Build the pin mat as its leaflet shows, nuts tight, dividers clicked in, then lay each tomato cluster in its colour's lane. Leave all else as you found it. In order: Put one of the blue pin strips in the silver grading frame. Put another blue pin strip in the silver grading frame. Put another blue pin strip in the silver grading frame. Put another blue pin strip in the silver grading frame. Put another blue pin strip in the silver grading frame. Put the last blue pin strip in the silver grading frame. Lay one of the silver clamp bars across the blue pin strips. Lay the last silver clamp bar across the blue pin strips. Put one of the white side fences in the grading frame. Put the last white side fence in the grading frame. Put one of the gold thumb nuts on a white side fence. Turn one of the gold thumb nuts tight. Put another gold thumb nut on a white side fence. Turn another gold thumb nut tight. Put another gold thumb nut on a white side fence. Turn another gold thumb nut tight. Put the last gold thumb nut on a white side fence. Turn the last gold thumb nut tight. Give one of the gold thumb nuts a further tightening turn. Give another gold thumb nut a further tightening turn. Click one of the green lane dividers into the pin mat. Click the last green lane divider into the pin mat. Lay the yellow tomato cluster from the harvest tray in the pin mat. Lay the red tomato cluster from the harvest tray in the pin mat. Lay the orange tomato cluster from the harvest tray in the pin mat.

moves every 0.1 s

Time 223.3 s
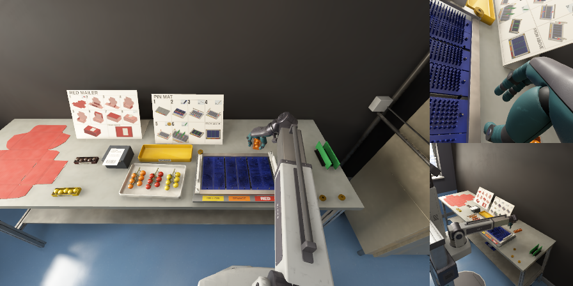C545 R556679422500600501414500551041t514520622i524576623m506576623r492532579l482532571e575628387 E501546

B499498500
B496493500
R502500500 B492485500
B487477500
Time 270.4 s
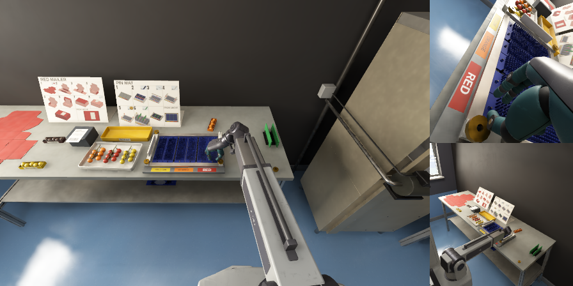C545 R502689410500600500402500519021t517535619i524572623m506571623r492530575l482528572e532637384 E501546

R519502489
R512502482
R500501479
R490500482
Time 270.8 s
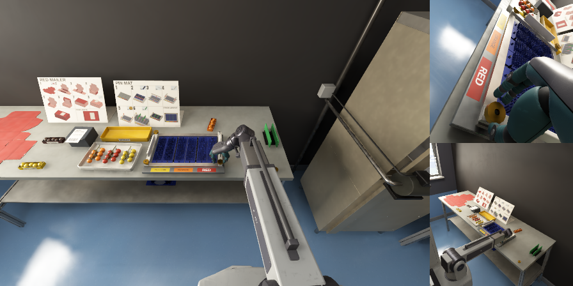C545 R506690404500600501402500519036t510520622i524572623m506571623r492530575l482528572e535637378 E501546

R483500491
R480500501
R484500511
R491500519
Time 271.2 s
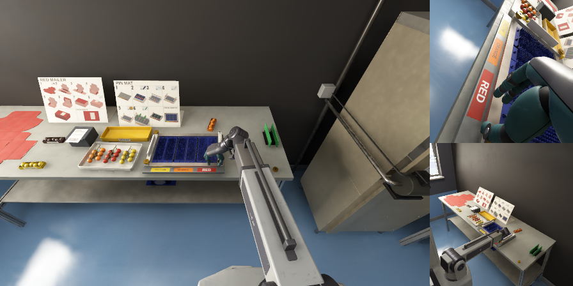C545 R499690403500600500402500519037t520519623i524572623m506571623r492530575l482528572e529637377 E501546

R502500522
R512501520
R520502511
R523502501
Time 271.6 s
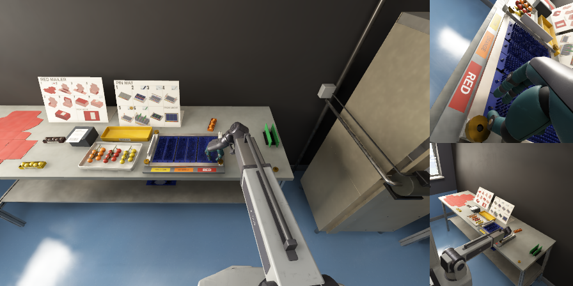C545 R501690410500600500402500519023t518534619i524572623m506571623r492530575l482528572e532637384 E501546

R519502490
R514502483
R510501485
R507500493
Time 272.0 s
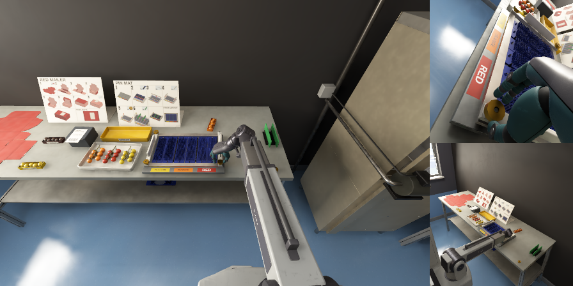C545 R507690405500600500402499519033t513523622i524572623m506571623r492530575l482528572e537637379 E501546

R505500499
hold
hold
hold
Rt500503500i500496500m500496500r499501503l500505499
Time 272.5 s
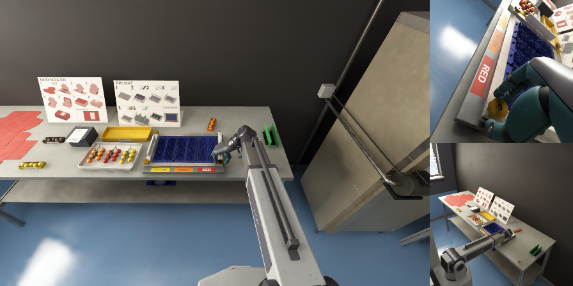C545 R509690405500600500402500519033t515523622i524572623m506571623r492530575l482528572e538637378 E501546

Rt500505500i500494500m500495500
Ri500494500m500495500
Rt500504500
Rt500504500i500499500m500500499
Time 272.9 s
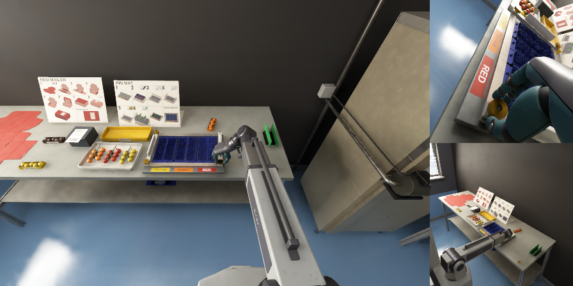C545 R508690405500600500402500519025t515527622i524567623m506568623r491531578l481532570e538637378 E501546

Rt501507498i499494499m500495498r500500499
Rt502520493i498487497m500488496r500499496l501499497
Rt504530486i497480494m499482493l502499496
Rr500499496
Rt504528487i498481495m500485494r500499496l502500496
Rt503526488i498482495r500499496l502499496
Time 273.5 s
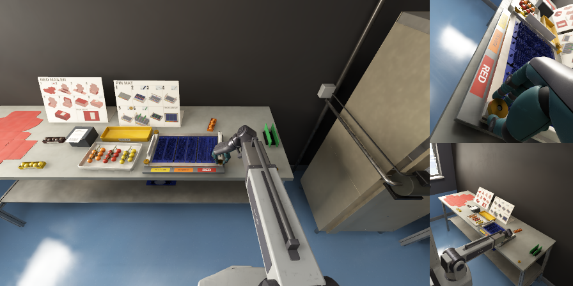C545 R509690405500600500402500519020t515530621i523566623m505565622r491530575l483531566e538637378 E501546

Rt503525490i498483496m501487495r500499496
Rt502522491i497485496m500488495r500499496l501499496
Rl501499504
Rt503522491l501499504
hold
